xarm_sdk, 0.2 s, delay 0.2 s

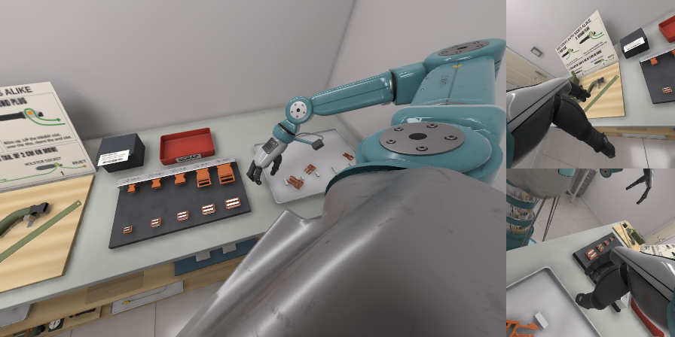R 305 -337 64, 0 0 -100, 31 95 0, 40, tips 15 18 124, 24 73 126, 6 73 125. L 462 226 227, 0 0 -100, -100 0 0, 96, tips 15 12 123, 21 -106 124, 4 -106 125. Base. Head -49 52. Camera 110 -57 529, 41 -47 -78, -75 -66 0
right.set_servo_cartesian([304.8, -337.1, 63.8, 179.8, 0.1, 161.7])
right.set_gripper_position(353)
right.move_thumb(14.9, 18.3, 124.2)
right.move_index(23.9, 73.4, 125.6)
right.move_middle(6.3, 73.0, 125.1)
left.set_servo_cartesian([462.4, 226.3, 226.8, 180.0, 0.0, -90.0])
left.set_gripper_position(850)
left.move_thumb(15.2, 12.0, 123.1)
left.move_index(21.2, -105.7, 124.2)
left.move_middle(4.1, -106.2, 125.3)
base.move(0.0, 0.0, 0.0)
head.move(-48.7, 51.5)

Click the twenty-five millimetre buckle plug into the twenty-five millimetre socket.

right.set_servo_cartesian([247.3, -393.5, 53.2, 180.1, 0.0, 174.5])
right.set_gripper_position(231)
right.move_thumb(15.0, 24.5, 124.2)
right.move_index(23.9, 63.9, 125.7)
right.move_middle(6.3, 65.0, 125.1)
